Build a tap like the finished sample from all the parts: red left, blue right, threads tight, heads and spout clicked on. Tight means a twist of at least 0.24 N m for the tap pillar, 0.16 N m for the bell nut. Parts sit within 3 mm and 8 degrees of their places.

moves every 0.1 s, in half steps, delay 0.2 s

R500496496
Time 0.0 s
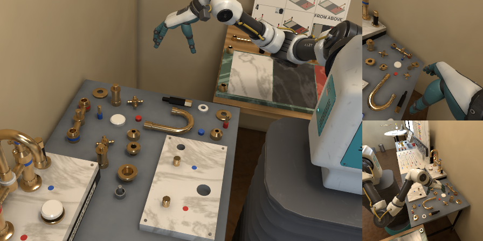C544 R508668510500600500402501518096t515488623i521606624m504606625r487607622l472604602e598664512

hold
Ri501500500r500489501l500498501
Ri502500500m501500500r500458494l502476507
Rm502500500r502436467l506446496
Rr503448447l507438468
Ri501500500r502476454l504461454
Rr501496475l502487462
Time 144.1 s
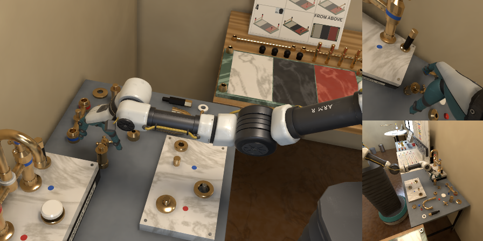C544 R457707442501600500406501535096t515488623i523606624m506605625r490540566l479540559e556654407

R502520496t500512500i500489500m500488500
R502530498t500513500i500495500m500488500
R500536498t500506500i500495500m500495500
R500538498t500505500i500496500m500496500
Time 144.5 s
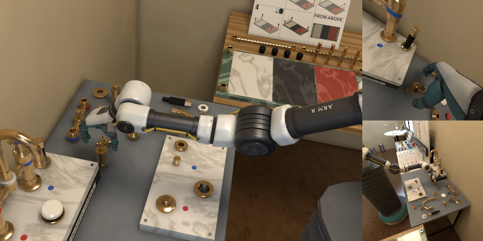C544 R457710442501600500406501535071t515503624i523588625m506590625r490540566l479540559e555654406

R500536498i500498500
R500526498t500507500i500496500m500495499r500500498l500500498
R502516500t500502500i500499500m500499500r500500501l500499500
Rt500499500r500500501
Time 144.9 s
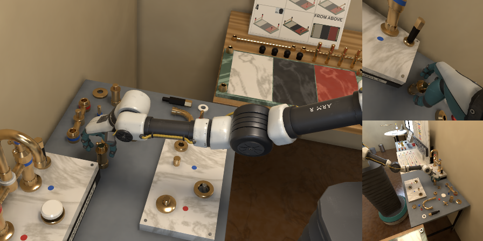C544 R457718442501600500406501535056t515511624i523582625m506582625r490540566l479540559e552651404

Rt500498500r500500501
R504496498m500501500
hold
hold
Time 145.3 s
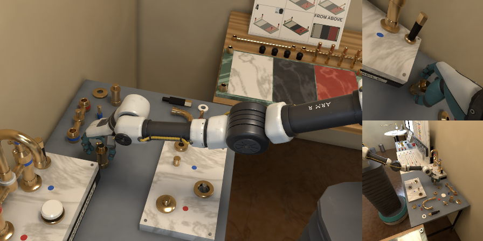C544 R457721442501600500406501535053t515513624i523581625m506581625r490540566l479539559e550649403

hold
Rt500505500i500495500m500495500
hold
Rt500505500i500495500m500495500
Rt500504500i500495500m500495500
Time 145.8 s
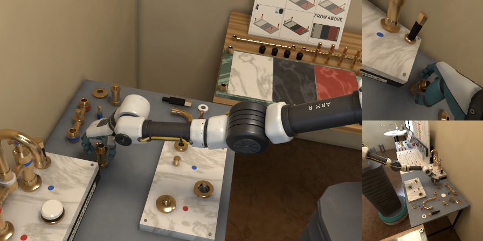C544 R457721442501600500406501535050t515514624i523579625m506579625r490540566l479539559e549649403

Rt500504500i500495500m500495500
Rt500504500i500495500m500495500
Rt500504500i500495500m500495500
Rt500504500i500495500m500495500
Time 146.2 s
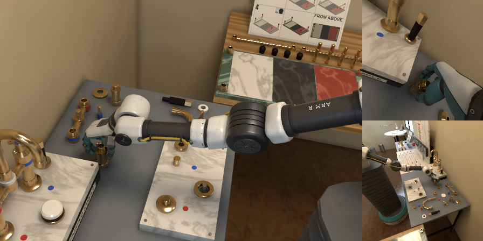C544 R457721442501600500406501535038t515520624i523572625m506573625r490540566l479539559e549649403

Rt500504500i500495500m500495500
Rt500499500i500495500m500495500
Rt500499500i500495500m500495500
Ri500495500m500495500
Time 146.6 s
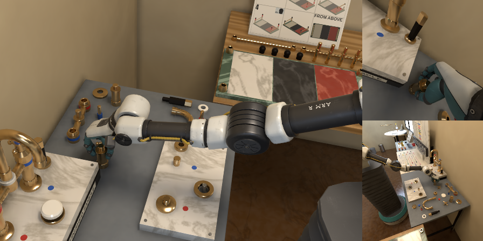C544 R457721442501600500406501535029t515523625i523566626m506567625r490540566l479539559e550649403

Ri500495500m500495500
Ri500494500m500499500
Rt500504499i500499499m500499499
Rt501512498i500497498m500496498r500500499l500501499
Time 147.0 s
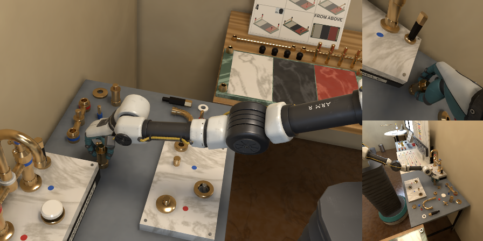C544 R457721442501600500406501535026t515521625i523562626m506562626r490540566l479539559e549649403

Rt501518496i499495497m500493497r500500497l501500497
Ri499493498
Rm500492497r500500497l501500497
Rt501514497i499492498r500500497l500500497
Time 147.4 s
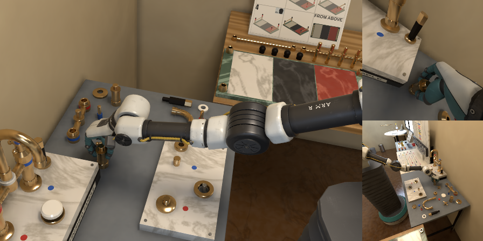C544 R457721442501600500406501535023t515524624i524561625m506562625r490540564l479539557e550649403

hold
Rr500500497l500500498
R504492498
Rt501515497i498493498m499493497r500501497l500501498
hold
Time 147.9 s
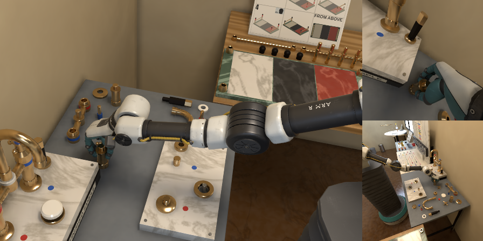C544 R457721442501600500406501535023t515523624i524560625m507562625r490540561l479539554e550649403

hold
R504484496r500501498l500501499
R506470496
R510448496
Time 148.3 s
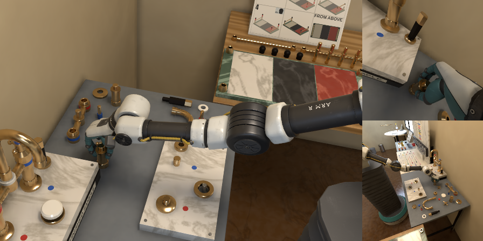C544 R457721442501600500406501535023t515524624i524561626m506562625r490541558l479540552e550650403

R514430496500498500500r499501499l500501499
R526424488500488500500t501517496i498492497m500492497
R540432480500476500500t501519495i498491496m500491496r499502499
R550452470500466500500t501521494i498490496m500490496
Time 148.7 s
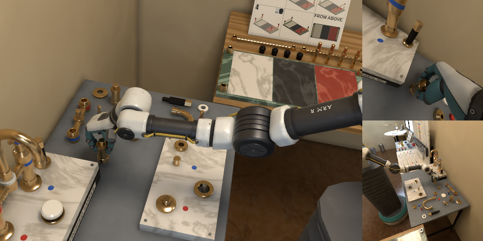C544 R458713442501600500406501534023t515524624i524561626m506562625r490542556l479541551e555655406

R552472464498460500500r500501500
R554482462498458500500
R556482462498458500500
R554482460498460500500
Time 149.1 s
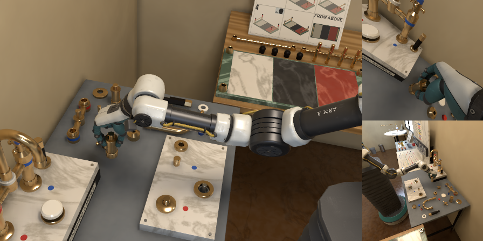C544 R465704438500600501402500519022t515524624i523560625m506562625r490543556l478542551e567661413

R550482460500460498500
R548484464500458498500
R542488468498458500500
R536492470498458500500
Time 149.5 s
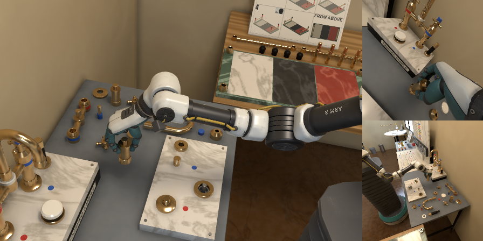C544 R477701430500600501401500488022t515524624i523560625m506562625r490543556l478542551e578663420

R532496472498460500500
R528498474498460500500
R526496476500460500500
R526494476500458500500
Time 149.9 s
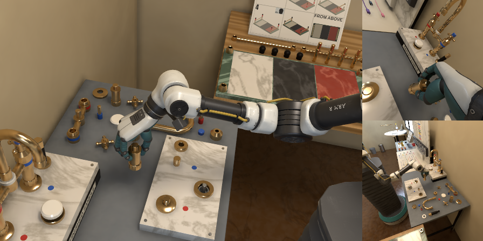C544 R484700424500600500408500460022t515524624i523560625m506562625r490543556l478542551e584662426

R526496474500458500500
R524498474498460500500
R524498474498460500500
R526498476500460498500
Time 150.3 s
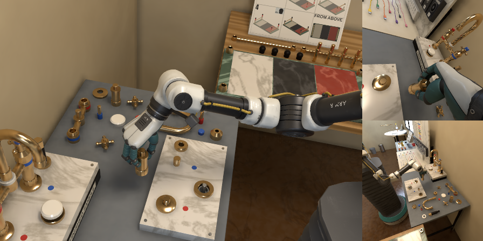C544 R489700419500600501423500436022t515524624i523560625m506562625r490543556l478542551e585660428

R528498476500460500500
R526498476500460500500
R526498476500460500500
R526498476500460498500
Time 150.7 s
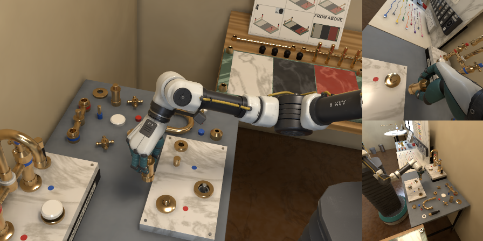C544 R494701415500600500443500418022t515524624i523560625m506562625r490543556l478542551e584660429

R526498476500460498500
R526498476500460500500
R526498476500460500500
R528498476500460500500
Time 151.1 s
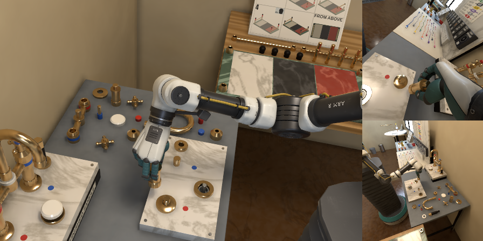C544 R499701411500600500468501405022t515524624i523560625m506562625r490543556l478542551e582661427

R528498478500462500500
R526496480500464500500
R520496482500468498500
R514496486500476498500
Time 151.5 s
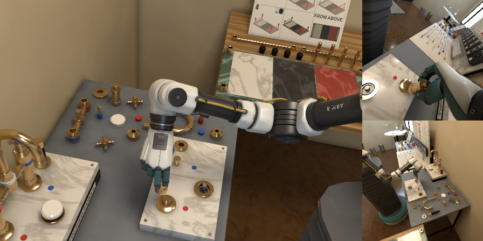C544 R504702406500600500495500400022t515524624i523560625m506562625r490543556l478542551e580662424

R510498490500486500500
R506498494500494500500
R504496498
hold
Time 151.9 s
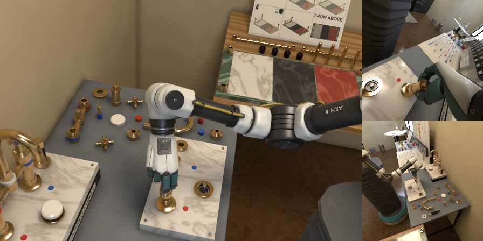C544 R507702404500600500511500401022t515524624i523560625m506562625r490543556l478542551e578663420

hold
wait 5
R500498498
hold
hold
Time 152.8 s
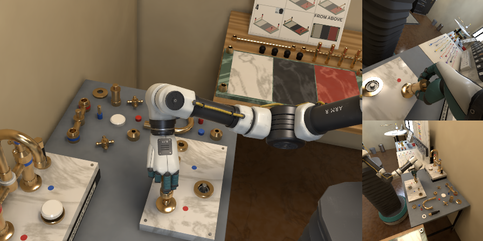C544 R507702404500600500513500401022t515524624i523560625m506562625r490543556l478542551e578663420

hold
R504496498
R506498498500500502500
R506504498498500504500
R506508498498500506500
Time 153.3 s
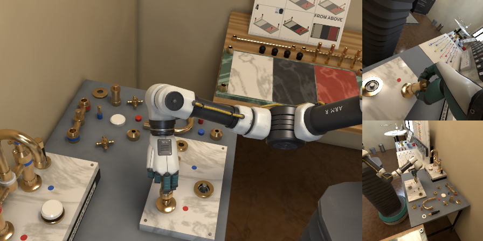C544 R507702404500600500513500401022t515524624i523560625m506562625r490543556l478542551e578663420

R506508498498500506500
R506508498498500506500
R506506498498498504500
R504504498498500504500
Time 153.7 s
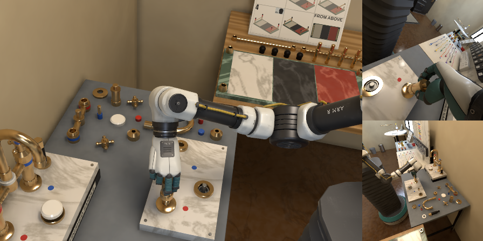C544 R508704404497600499513499401022t515524624i523560625m506562625r490543556l478542551e580664421

hold
hold
Rt502520494i499491497m499489495
hold
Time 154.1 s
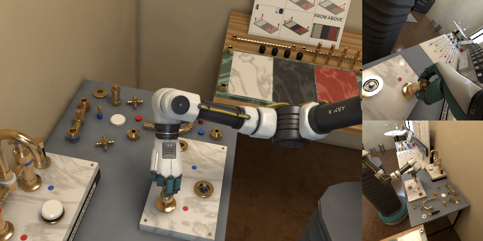C544 R508706404494600498513498401022t515524624i523560625m506562625r490543556l478542551e582664422

hold
hold
hold
R502498498
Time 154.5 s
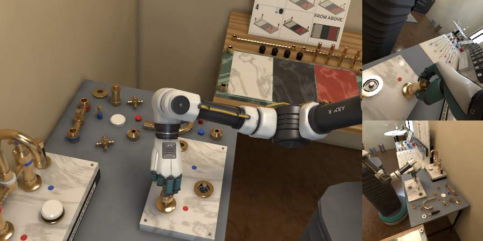C544 R508706404494600498513498401022t516524624i524560625m506562625r490543556l478542551e582664422

R502502496
R502504496
R502504496
R502504498
R502504496
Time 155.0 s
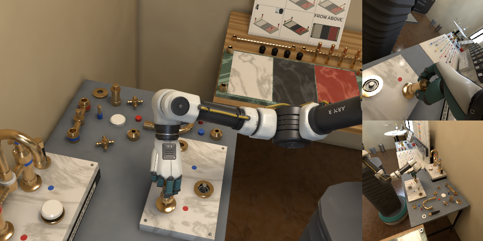C544 R508707404495600498513498401022t516525624i524560625m506562625r490543556l478542551e582664422

R502502496
R502500498
R502500498
R502498498
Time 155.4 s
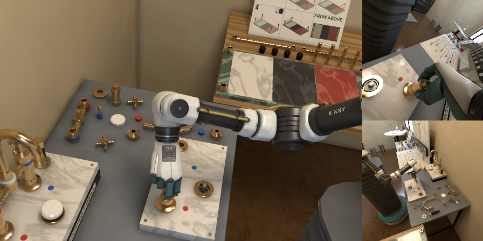C544 R508708403494600498513498401022t516525624i524560625m506562625r490543556l478542551e582665421

hold
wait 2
R500498498
R500500498
R500502498
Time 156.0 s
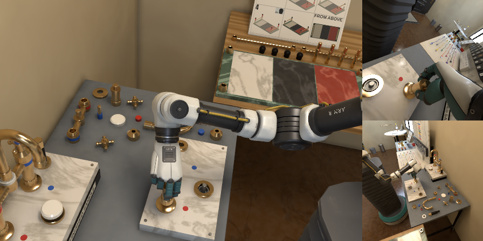C544 R508708403494600498513498401022t516525624i524560625m505562625r490543556l478542551e582665421

R502502498
R502502498
R502504498
hold
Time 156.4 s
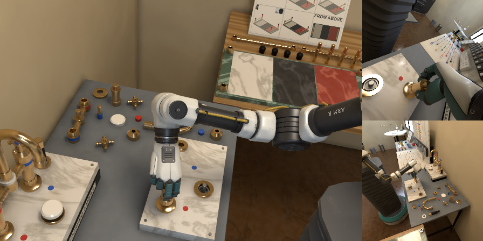C544 R508709403494600498513498401022t516524624i524560625m505562625r490543556l478542551e582665421

hold
hold
Rt500520495
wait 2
R502504498500506500500
R502504496500516500500
R502504498500528500500
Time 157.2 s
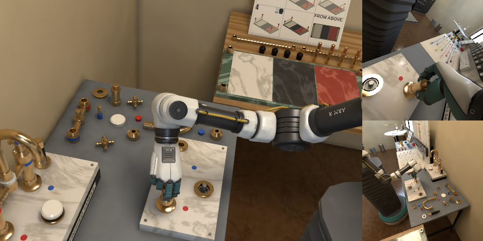C544 R508709403494600498513499401021t515524624i524560625m505562625r490543556l478542551e582665420

R502504498500536500500
R500504498500542500500
R500504496500542500500t504520495i498492498
R500504496498542500500
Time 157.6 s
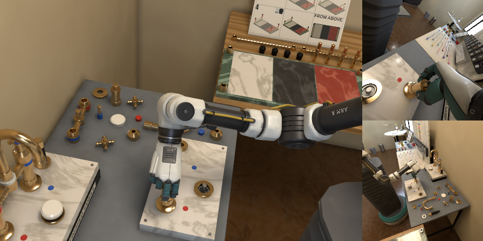C544 R508709403494600499497499400021t513524624i524559625m505562625r490543556l478542551e587665423

R500502496498542500500
R500502498500542500500
R500502498500542500500
R500502498500542500500
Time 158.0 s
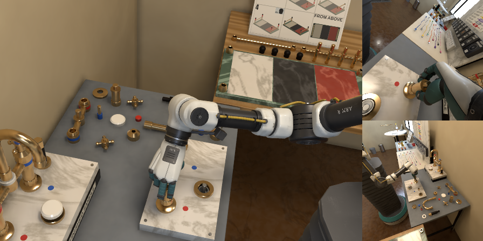C544 R508709403494600500469498405022t514524624i524559625m505562625r490543556l478542551e594665427

R500502498500544500500
R500502496500544500500
R500502496500542500500
R500502498500542500500
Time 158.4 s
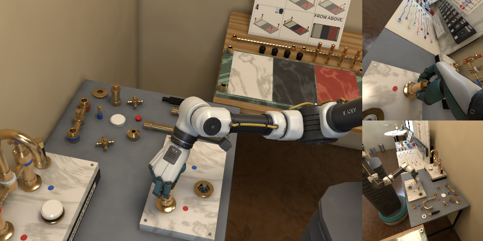C544 R507709403494600502443498418022t514524624i524559625m505562625r490543556l478542551e601666427

R500502498500542500500
R500502498500542500500
R500502498500542500500
R500504500500544500500
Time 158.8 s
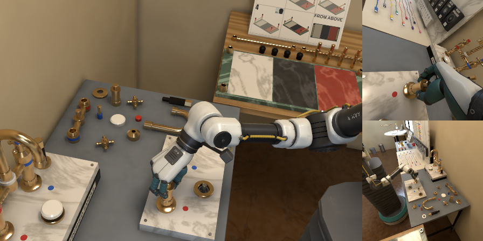C544 R507709403495600503422498437022t514524624i524559625m505562625r490543556l478542551e606669424

R500504498500544498500t505520495i498491497
R500504498502542498500
R500504498502542498500
R500504498502542500500
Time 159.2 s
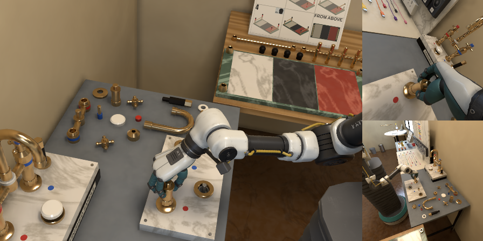C544 R507709403496600504408498462021t514524624i524559625m505562625r490543556l478542551e609673416

R500504498500542500500
R500504498500544500500
R500504498500544498500
R500504498500542498500
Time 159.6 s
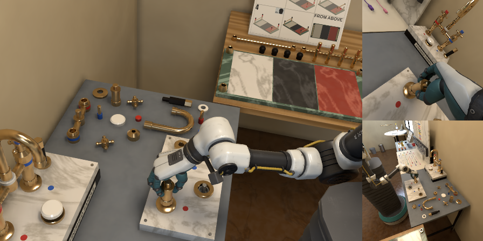C544 R507709403497600505401498489021t515524624i524559625m505562625r490543556l478542551e609678405

R500504500502542500500
R500506500502542500500
R500506498500542498500
R500506498500542498500
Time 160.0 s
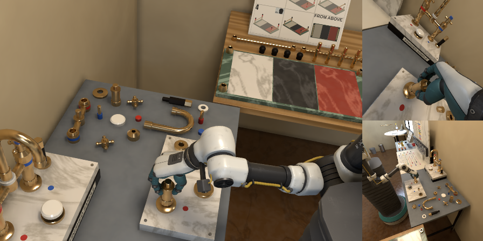C544 R506709403499600505401498514022t515524624i524559625m505562625r490543556l478542551e608680395

R500506500500544498500
R502504500502544500500
R502504500502542500500
R502504500500542498500
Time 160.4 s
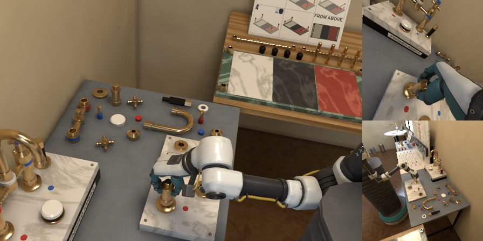C544 R506709403501600505409498541021t515524624i524559625m505562625r490543556l478542551e605681386

R502504500500542498500
R502504500500542498500
R502504498500542500500
R502504498500542500500
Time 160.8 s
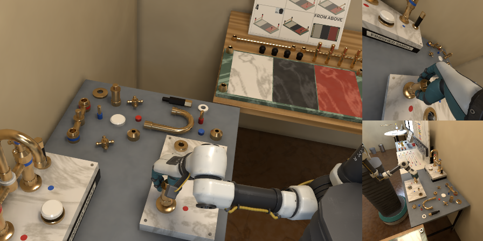C544 R506709404502600505426499568021t516524624i524560625m505562625r490543556l478542551e601681379

R502502498502542498500
R502504498502542498500t502520495i498490496
R502504498500542498500
R504504498500544500500
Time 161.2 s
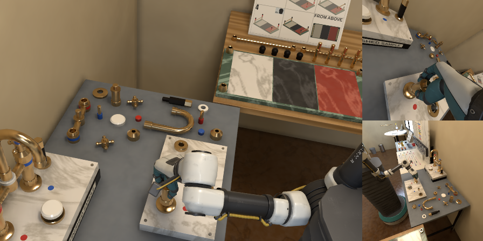C544 R506709404504600504448498586021t516524624i524560625m505562625r490543556l478542551e595680375

R504504500500542498500
R504504500500542498500
R504504500500542498500
R504504498500542500500
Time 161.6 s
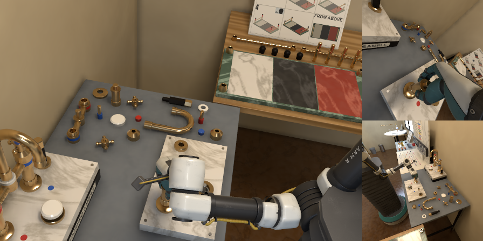C544 R506709404505600503474498597021t516524624i524560625m505562625r490543556l478542551e589678373

R504504500500542498500
R504502500500536498500
R504502500500526498500
R504502500500514500500
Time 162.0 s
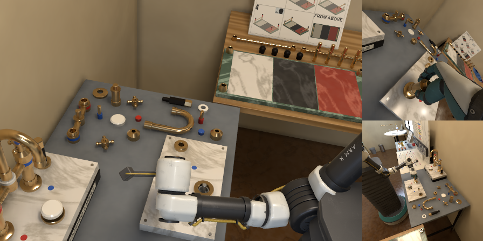C544 R506710404505600501503499600021t516524624i524560625m505562625r490543556l478542551e582676373

hold
Rt501520495
hold
hold
